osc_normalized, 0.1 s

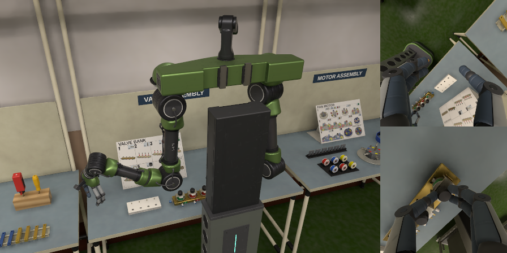R 327 -107 893, -13 -12 -98, -68 -71 17, 18, tips 0 -18 144, 12 16 146, -12 16 146. L 123 581 1138, 0 0 -100, 82 57 0, 60, tips 0 39 145, 12 -38 146, -12 -38 147. Base. Camera -1059 483 2111, 84 -26 -48, -30 -95 0

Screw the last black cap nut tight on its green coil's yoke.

[0.000, 0.000, 0.000, 0.001, 0.001, -0.082, 0.96, 0.000, 0.000, 0.000, 0.000, 0.000, 0.000, 0.000, 0.000, 0.000, 0.000, 0.000, 0.000, 0.000, 0.000, 0.000, 0.04, 0.000, 0.000, 0.000, 0.000, 0.000, 0.000, 0.000, 0.000, 0.000, 0.000, 0.000, 0.000]
